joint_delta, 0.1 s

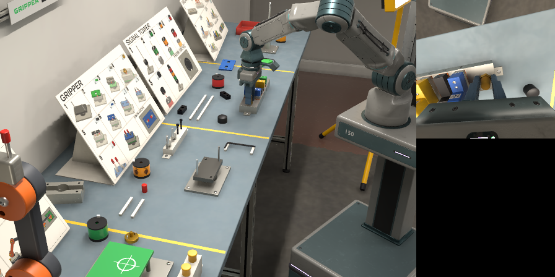R joints 9 46 -64 109 49 58 151, 332 -390 46, 0 0 -100, 92 40 0, 24. Torso joints 480. Base. Camera 1656 760 899, -60 -62 -50, -72 70 0

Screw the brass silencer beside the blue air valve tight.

R498500499503503498505476 B500500500
